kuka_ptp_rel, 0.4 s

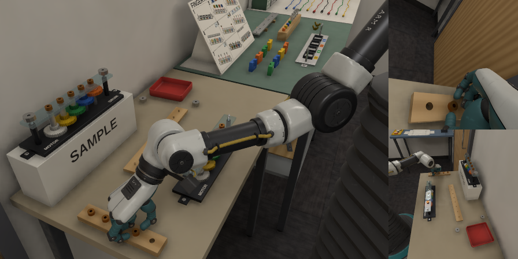R joints 31 -5 56 9 -52 -22, 602 -149 14, 0 1 -100, 94 34 0, 13, tips 17 26 106, 18 66 107, 6 43 74, -10 40 66, -21 39 59. Torso joints 446. Base. Camera 605 302 608, -23 -77 -59, -96 28 0

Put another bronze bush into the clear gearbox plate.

PTP_REL {A1 -0.05, A2 0.06, A3 0.06, A4 0.08, A5 0.00, A6 -0.05}
GRIP(6.0)
SET_thumb({thumb_x 0.0, thumb_y 4.9, thumb_z 0.0})
SET_index({index_x -0.2, index_y -4.7, index_z 1.3})
